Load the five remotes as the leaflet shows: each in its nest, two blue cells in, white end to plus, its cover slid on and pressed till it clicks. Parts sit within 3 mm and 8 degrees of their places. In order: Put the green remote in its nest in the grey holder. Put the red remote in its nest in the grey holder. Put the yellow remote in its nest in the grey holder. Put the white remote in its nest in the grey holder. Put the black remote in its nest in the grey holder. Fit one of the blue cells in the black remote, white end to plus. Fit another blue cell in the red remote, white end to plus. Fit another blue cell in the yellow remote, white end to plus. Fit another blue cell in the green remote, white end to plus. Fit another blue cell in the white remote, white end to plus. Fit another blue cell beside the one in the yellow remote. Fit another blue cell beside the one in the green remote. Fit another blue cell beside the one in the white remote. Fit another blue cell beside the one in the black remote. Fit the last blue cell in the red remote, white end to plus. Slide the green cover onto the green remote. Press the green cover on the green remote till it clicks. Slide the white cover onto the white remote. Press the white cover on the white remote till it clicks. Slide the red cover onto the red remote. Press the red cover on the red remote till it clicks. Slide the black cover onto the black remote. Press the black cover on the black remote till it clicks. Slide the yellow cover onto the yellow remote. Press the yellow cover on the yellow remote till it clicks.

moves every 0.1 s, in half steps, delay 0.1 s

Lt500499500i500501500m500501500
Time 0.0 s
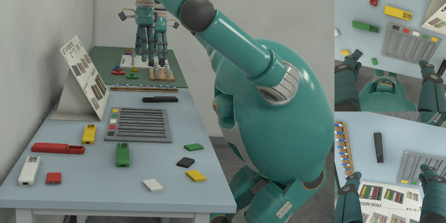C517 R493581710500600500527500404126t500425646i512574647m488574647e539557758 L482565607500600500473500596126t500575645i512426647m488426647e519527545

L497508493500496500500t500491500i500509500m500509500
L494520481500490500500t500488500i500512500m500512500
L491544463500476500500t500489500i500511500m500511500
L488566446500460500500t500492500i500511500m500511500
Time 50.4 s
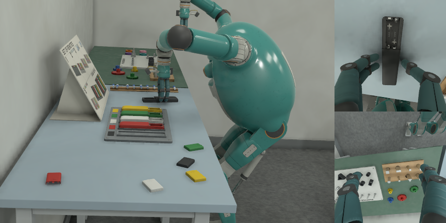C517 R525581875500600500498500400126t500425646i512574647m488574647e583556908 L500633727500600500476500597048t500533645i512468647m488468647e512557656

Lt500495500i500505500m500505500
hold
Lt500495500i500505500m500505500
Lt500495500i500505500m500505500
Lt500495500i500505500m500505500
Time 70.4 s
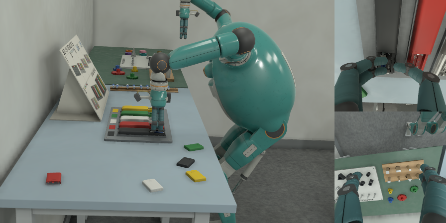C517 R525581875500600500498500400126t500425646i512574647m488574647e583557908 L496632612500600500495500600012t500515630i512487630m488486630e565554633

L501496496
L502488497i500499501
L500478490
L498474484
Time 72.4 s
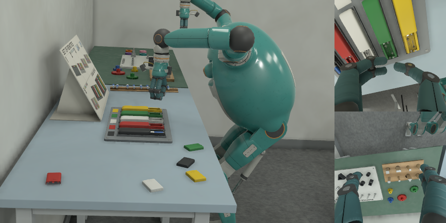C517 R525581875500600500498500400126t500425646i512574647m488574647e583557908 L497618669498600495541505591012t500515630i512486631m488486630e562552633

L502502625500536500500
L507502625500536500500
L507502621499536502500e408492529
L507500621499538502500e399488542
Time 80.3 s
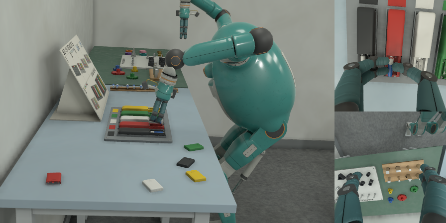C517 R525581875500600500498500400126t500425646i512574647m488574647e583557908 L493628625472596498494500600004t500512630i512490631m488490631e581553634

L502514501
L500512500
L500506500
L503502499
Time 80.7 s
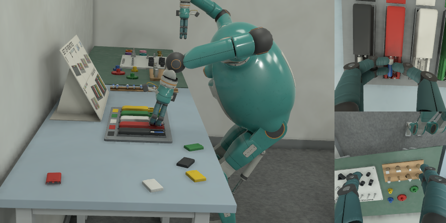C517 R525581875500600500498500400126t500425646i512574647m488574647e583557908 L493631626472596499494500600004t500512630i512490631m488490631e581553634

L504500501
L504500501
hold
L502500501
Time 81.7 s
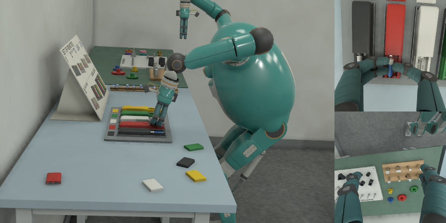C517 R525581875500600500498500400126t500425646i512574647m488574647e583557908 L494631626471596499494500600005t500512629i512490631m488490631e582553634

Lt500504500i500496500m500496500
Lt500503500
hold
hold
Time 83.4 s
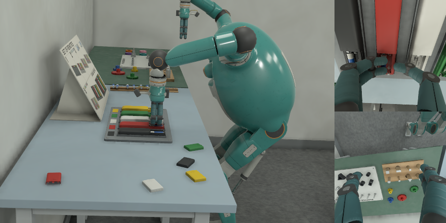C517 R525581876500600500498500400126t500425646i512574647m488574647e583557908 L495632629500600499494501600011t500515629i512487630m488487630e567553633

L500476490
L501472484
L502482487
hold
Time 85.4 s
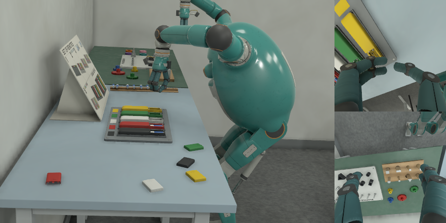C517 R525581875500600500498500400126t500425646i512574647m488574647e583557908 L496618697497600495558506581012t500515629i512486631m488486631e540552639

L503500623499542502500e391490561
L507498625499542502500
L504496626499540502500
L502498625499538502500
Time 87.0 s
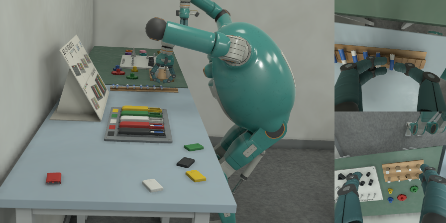C517 R525581875500600500498500400126t500425646i512574647m488574647e583557908 L498629777488599498599512512012t500515629i512486631m488486631e490556707

hold
L500500500500502500500
hold
hold
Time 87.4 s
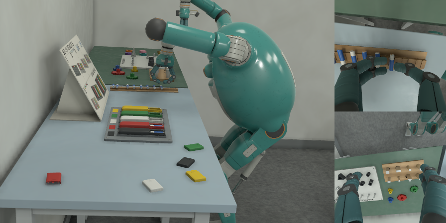C517 R525581875500600500498500400126t500425646i512574647m488574647e583557908 L498629777488599498599512511012t500515629i512486631m488486631e490557707

L500512500
L501522503
L501524503
L499520502
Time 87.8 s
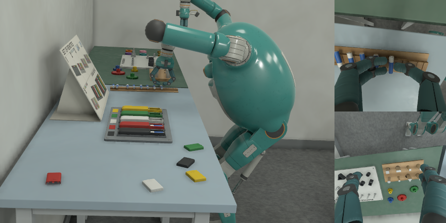C517 R525581875500600500498500400126t500425646i512574647m488574647e583557908 L498633778488599498599512511012t500515629i512486631m488486631e490559707

L498512499
L500504500
hold
hold
Lt500496500i500505500m500504500
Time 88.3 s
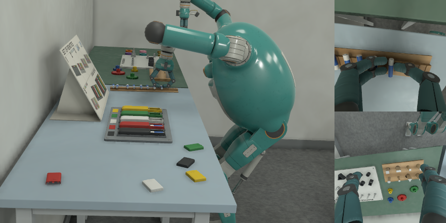C517 R525581875500600500498500400126t500425646i512574647m488574647e583557908 L498635778488599498599512511012t500515629i512486631m488486631e490560707

Lt500495500m500505500
Lt500499500i500506500m500505500
Lt500501500i500501500m500502500
Lt500498499i500501499m500501499
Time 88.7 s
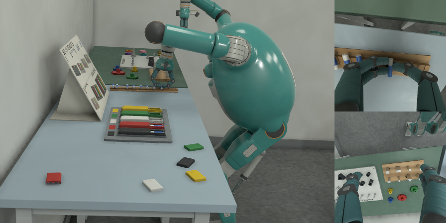C517 R525581875500600500498500400126t500425646i512574647m488574647e583557908 L498634778488599498599512511007t500514630i512490631m488490631e490560707

Lt500495497i500502498m500502498
Lt500494497i500504498m500503498
Li500504498
Lm500504498
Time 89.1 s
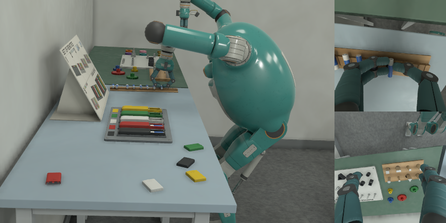C517 R525581875500600500498500400126t500425646i512574647m488574647e583557908 L498634778488599498599512511006t500513630i512491630m488490630e490560707

hold
hold
L498482499t500494496
L499460494502498501500
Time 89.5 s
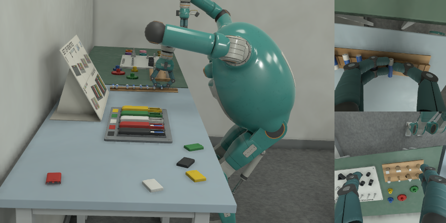C517 R525581875500600500498500400126t500425646i512574647m488574647e583557908 L498633778488599498599512511004t500512629i512491630m488491630e490559707

L495438475504486501500
L492428448506474499500e518456437
L486442418506464499500e526460404
L481468393508458498500e537480378
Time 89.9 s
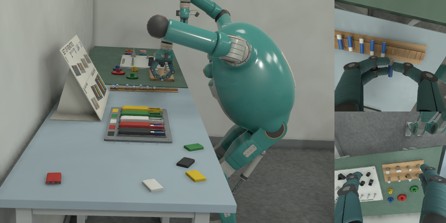C517 R525581876500600500498500400126t500425646i512574647m488574647e583557908 L496620767488599500595512528004t500512629i512491630m488491630e494551694

L479486382508454498500e547494370
L478494379510450500500
L483498382509446501500
L489500384511446502500
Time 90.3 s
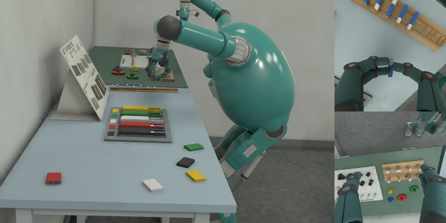C517 R525581875500600500498500400126t500425646i512574647m488574647e583557908 L492618741487599504578508562004t500512629i512491630m488491630e507551665

L491500382509446504500
L492500381508444506500e606500405
L493498379508444506500e616494419
L492496376507446507500
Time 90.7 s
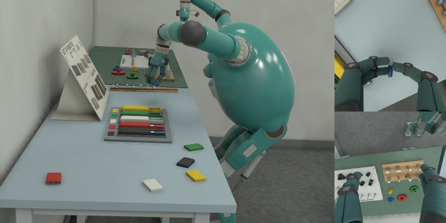C517 R525581875500600500498500400126t500425646i512574647m488574647e583557908 L490618715482598505546504589004t500512629i512491630m488491630e530551644

L494498377507450507500
L496502381505452506500
L498508385503456507500
L502518395503462507500
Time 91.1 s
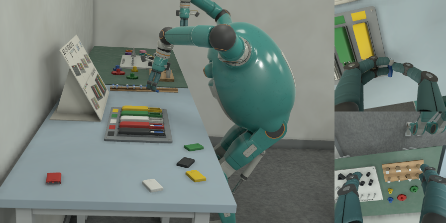C517 R525581875500600500498500400126t500425646i512574647m488574647e583557908 L489618689475597502511501599004t500512629i512491630m488491630e555552634

L504530420501470506500
L502538443501478506500
L502538472501490503500
L501530491
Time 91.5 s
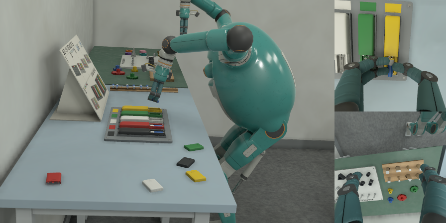C517 R525581875500600500498500400126t500425646i512574647m488574647e583557908 L489625676472596499494499600004t500512629i512491630m488491630e564552633

L502516501
hold
hold
L500500500
L500502500
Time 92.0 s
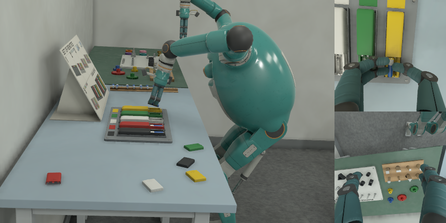C517 R525581875500600500498500400126t500425646i512574647m488574647e583557908 L490628676472596499494500600004t500512629i512491630m488491630e564552633

L500508500
L503516499499500502500
L503516499
L503512499
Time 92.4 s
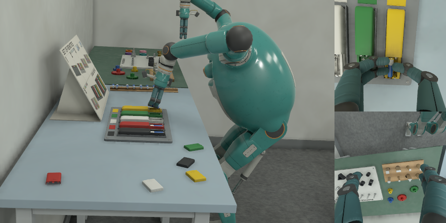C517 R525581875500600500498500400126t500425646i512574647m488574647e583557908 L490630676471596498494500600004t500512629i512491630m488491630e563552633

L502508501
L504504501
hold
L504500501
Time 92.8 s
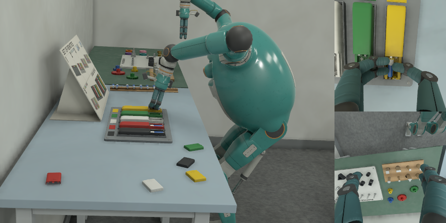C517 R525581875500600500498500400126t500425646i512574647m488574647e583557908 L491631676471596498494500600004t500512629i512491630m488491630e563552633

L503500499
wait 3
Lt500497498i500502499m500502499
Lt500499500i500501500m500501500
Lt500502500i500498500m500498500
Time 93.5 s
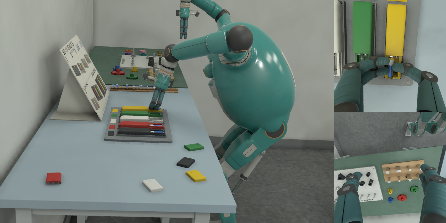C517 R525581875500600500498500400126t500425646i512574647m488574647e583557908 L491631676471596498494500600004t500512629i512491631m488491630e564552633

Lt500503500i500497500m500497500
Li500496500m500496500
hold
Li500498500
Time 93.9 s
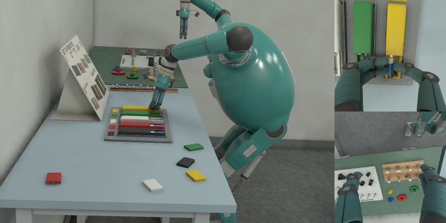C517 R525581875500600500498500400126t500425646i512574647m488574647e583557908 L491631676471596498494500600009t500515629i512488631m488488630e564552633

hold
L500496500501500496500
L499488502502500487500
L498486511502500475500
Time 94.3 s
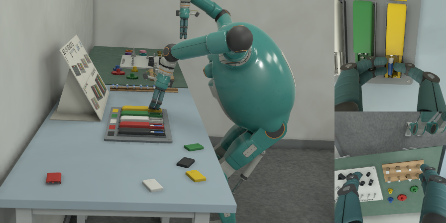C517 R525581875500600500498500400126t500425646i512574647m488574647e583557908 L491630676476597499494500600012t500515629i512486631m488487630e562552633

L502490526501500467500
L505500528501502467500
L504510515500502476500
L502516504500500486500
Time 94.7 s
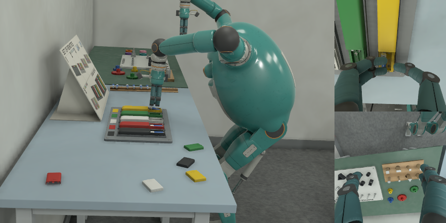C517 R525581876500600500498500400126t500425646i512574647m488574647e583557908 L492629681496600500495500600012t500515629i512486631m488487630e552554634

L503518499
L502516497
L502510494
L501502496i500499501
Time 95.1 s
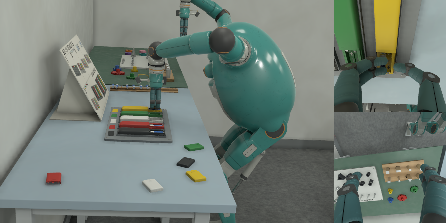C517 R525581875500600500498500400126t500425646i512574647m488574647e583557908 L493633680500600500495500600011t500515629i512487630m488487630e549555635

L499494497m500499501
L499482494i500498501
L500472486
L503476485
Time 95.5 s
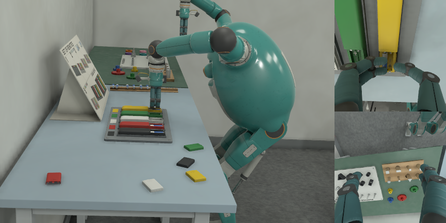C517 R525581875500600500498500400126t500425646i512574647m488574647e583557908 L493629678500600500495500600012t500515629i512486631m488486631e551554635

L500488493i500501500
Li500501500
hold
hold
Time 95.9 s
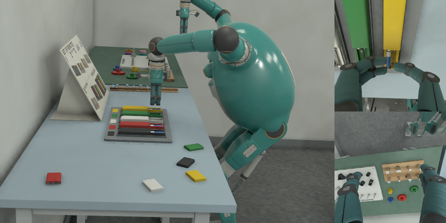C517 R525581875500600500498500400126t500425646i512574647m488574647e583557908 L493628678500600500495500600012t500515629i512486631m488486631e552554634

L500480500
L499458509500496500500
L497452544502482501500
L494458583504468501500
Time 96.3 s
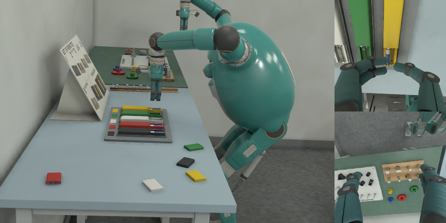C517 R525581875500600500498500400126t500425646i512574647m488574647e583557908 L493621681499600500489500599012t500515629i512486631m488486631e551553635

L495476608504456501500e427494525
L496492620504446501500e413490535
L497498626504440501500e408488544
L497498626506438502500
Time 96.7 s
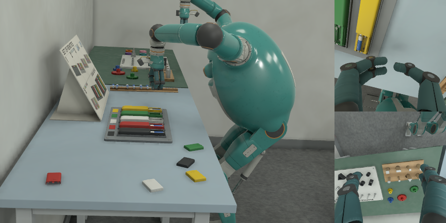C517 R525581875500600500498500400126t500425646i512574647m488574647e583556908 L491617707498600503453497588012t500515629i512486631m488486631e533551642

L497498626505434503500
L498498627505432503500
L499498625507432504500
L501498624505432506500e419482602
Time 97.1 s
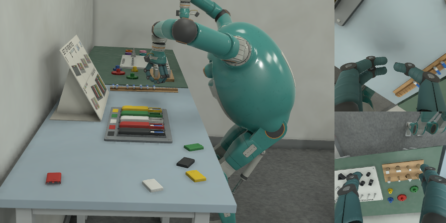C517 R525581875500600500498500400126t500425646i512574647m488574647e583557908 L491617734493600504417492555012t500515629i512486631m488486631e512550659

L501500624504434505500e425480618
L499504623502438504500e435484625
L497510621502444504500
L495516615501450506500
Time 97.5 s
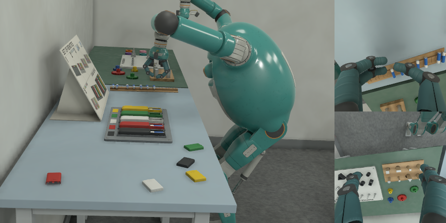C517 R525581875500600500498500400126t500425646i512574647m488574647e583557908 L490618761489599501401489513012t500515629i512486631m488486631e497547687

L495536586501460506500
L497552554502472504500
L497550522502486501500
L499534504
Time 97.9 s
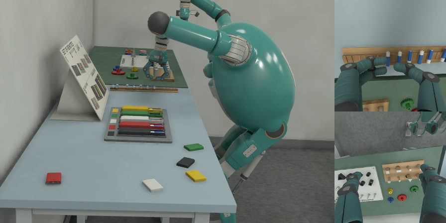C517 R525581876500600500498500400126t500425646i512574647m488574647e583557908 L490627774486599498401486491012t500515629i512486631m488486631e492551703

L501518498
hold
hold
hold
L501512498500496500500
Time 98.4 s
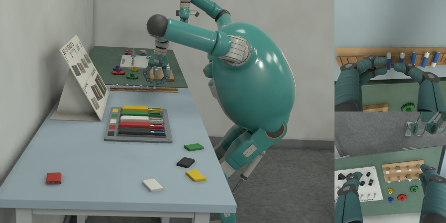C517 R525581875500600500498500400126t500425646i512574647m488574647e583557908 L490629774486599499401486491012t500515629i512486631m488486631e492552703

L502524497
L502526497500498500500e497510501
L501520498e498504499
L501512498
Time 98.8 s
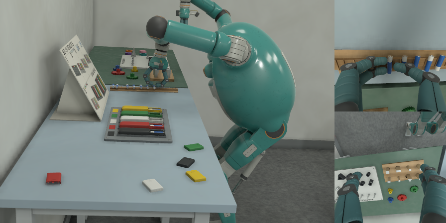C517 R525581875500600500498500400126t500425646i512574647m488574647e583557908 L490633774486599498402486489012t500515629i512486631m488486631e491554703

hold
hold
Lt500496500i500504500m500504500
Lt500495500i500505500
Li500505500m500504500
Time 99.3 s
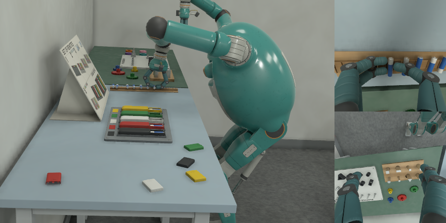C517 R525581875500600500498500400126t500425646i512574647m488574647e583557908 L490635773486599498402486489008t500513629i512488631m488488630e491555703

Lt500501500i500505499m500504500
Lt500500499i500501499m500501500
Lt500497498i500502498m500501499
Li500501499
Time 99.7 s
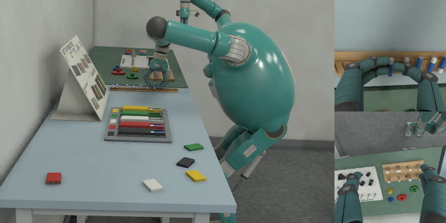C517 R525581875500600500498500400126t500425646i512574647m488574647e583557908 L490634773486599498402486489005t500513629i512491631m488491630e491555703

Lt500496498i500502499m500502499
Li500503499
Lt500496498m500503499
Lt500495497i500504498
